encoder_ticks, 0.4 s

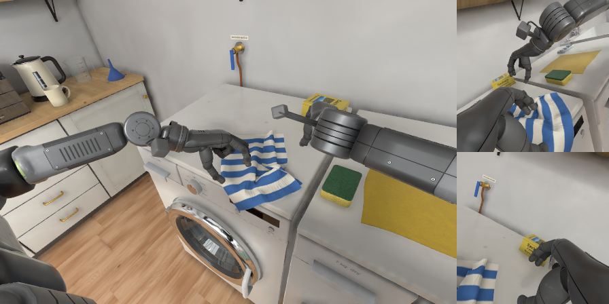R joints 103 -3 -95 72 -145 54 -88, 643 195 84, 35 35 -87, 90 11 42, 59, tips 15 10 124, 24 84 126, 7 84 125, -10 40 66, -21 39 60. L joints 111 94 -101 121 115 -36 -11, 439 294 63, 13 -41 -90, -83 44 -33, 57, tips 15 -11 124, 24 -83 125, 6 -82 125, -10 -40 65, -21 -39 59. Torso joints 183. Head 36 32. Camera 148 56 425, 59 50 -63, 58 -81 -10
3221,2016,970,2867,399,2666,1052,59,15,10,124,24,84,126,7,84,125,-10,40,66,-21,39,60,3309,3117,895,3425,3355,1638,1925,57,15,-11,124,24,-83,125,6,-82,125,-10,-40,65,-21,-39,59,183,2461,2408

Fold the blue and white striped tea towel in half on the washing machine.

3224,2030,974,3021,418,2765,1103,59,15,10,124,24,84,126,6,84,125,-10,40,66,-21,38,59,3298,3012,909,3306,3144,1670,2143,61,15,-9,124,24,-84,125,6,-84,125,-10,-40,66,-21,-39,60,183,2460,2408
